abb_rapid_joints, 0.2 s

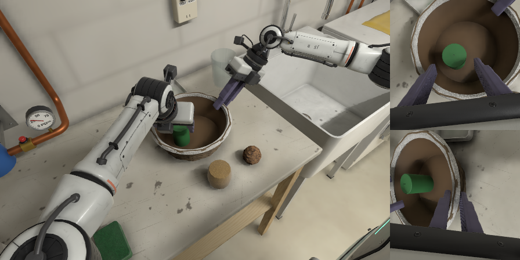R joints 82 25 -78 57 -74 68 -152, 641 -73 78, 14 57 -81, 0 -82 -58, 19. L joints 100 34 -101 85 93 -59 13, 616 107 110, 36 -28 -89, -63 -78 0, 78. Torso joints 371. Camera 189 283 632, 57 -31 -76, -54 -84 -6
T_ROB_R: MoveAbsJ [81.5,25.2,-78.0,56.7,-74.1,68.2,-151.7], vmax, fine, tool0;
T_ROB_R: g_MoveTo 19.3;
T_ROB_L: MoveAbsJ [100.0,33.6,-100.6,84.5,92.9,-59.3,12.8], vmax, fine, tool0;
T_ROB_L: g_MoveTo 78.0;
Set_torso [370.7];

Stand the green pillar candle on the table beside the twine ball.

T_ROB_R: MoveAbsJ [81.6,25.2,-78.0,56.7,-74.1,68.3,-151.6], vmax, fine, tool0;
T_ROB_R: g_MoveTo 17.3;
T_ROB_L: MoveAbsJ [99.5,33.1,-100.6,83.9,92.6,-59.0,12.7], vmax, fine, tool0;
